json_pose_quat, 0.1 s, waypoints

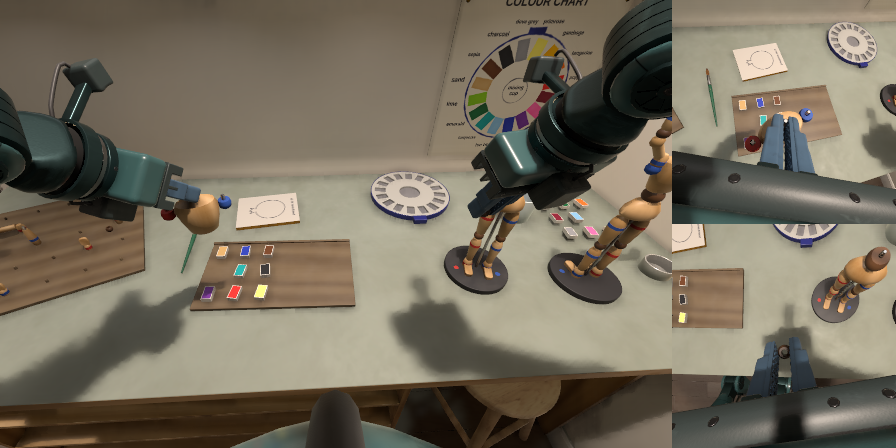R 416 -193 274, 41 11 -91, 26 -97 0, 14. L 439 198 279, 67 -24 -71, -34 -94 0, 4. Base. Head 0 41. Camera 113 0 509, 75 0 -66, 0 -100 0
{"right": {"position": [0.416, -0.193, 0.274], "rotation": [0.028, -0.968, -0.126, -0.215], "gripper": 0.014}, "left": {"position": [0.439, 0.198, 0.279], "rotation": [0.065, 0.910, -0.160, 0.378], "gripper": 0.004}, "base": [0.000, 0.000, 0.000], "head": [-0.002, 0.720]}

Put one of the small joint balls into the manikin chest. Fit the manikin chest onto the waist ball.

{"right": {"position": [0.417, -0.193, 0.274], "gripper": 0.000}, "left": {"gripper": 0.000}, "base": [-0.002, -0.053, -0.006], "head": [0.010, 0.718]}
